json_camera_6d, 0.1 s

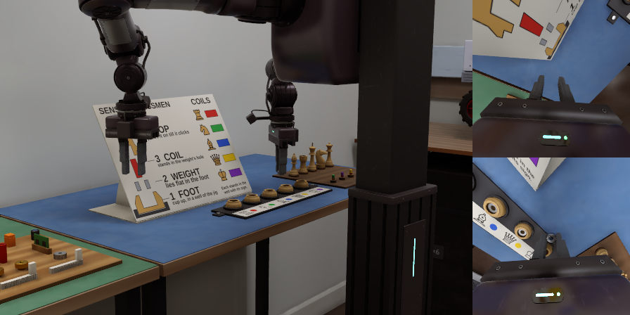R 127 31 1929, 0 98 18, -22 -18 96, 18. L -232 26 1549, 0 98 18, 96 5 -29, 28. Base. Camera 429, 0 -98 -18
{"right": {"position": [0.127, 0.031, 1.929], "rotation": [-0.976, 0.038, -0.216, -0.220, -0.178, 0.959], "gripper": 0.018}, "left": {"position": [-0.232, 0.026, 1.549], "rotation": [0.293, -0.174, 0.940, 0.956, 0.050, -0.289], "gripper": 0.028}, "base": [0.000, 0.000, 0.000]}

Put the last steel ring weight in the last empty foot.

{"right": {"position": [0.161, 0.023, 1.922], "rotation": [-0.976, 0.040, -0.216, -0.220, -0.175, 0.960], "gripper": 0.000}, "left": {"position": [-0.232, 0.026, 1.549], "rotation": [0.293, -0.174, 0.940, 0.956, 0.052, -0.289], "gripper": 0.028}, "base": [0.000, 0.000, 0.000]}
